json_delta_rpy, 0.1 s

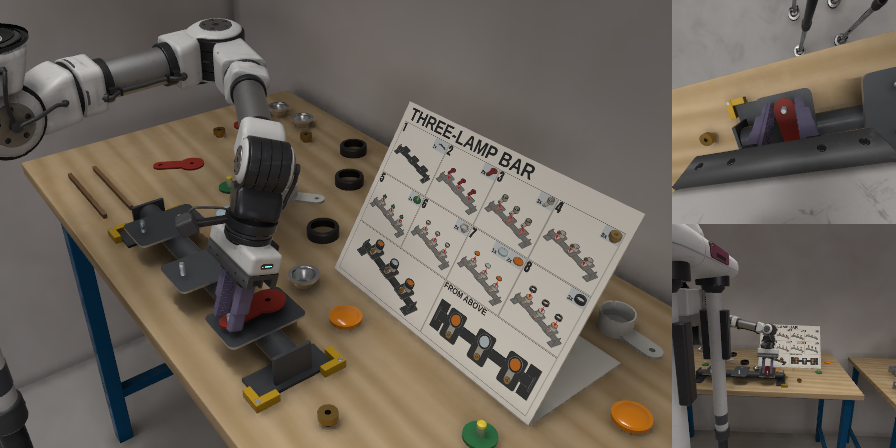R 409 -307 77, -32 1 -95, 2 100 0, 29. Base. Camera 82 -1007 711, 50 68 -54, 80 -59 -1

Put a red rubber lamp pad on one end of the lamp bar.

{"arm": {"position": {"x": 0.7, "y": -0.4, "z": -2.4}, "grip": 0.00}}
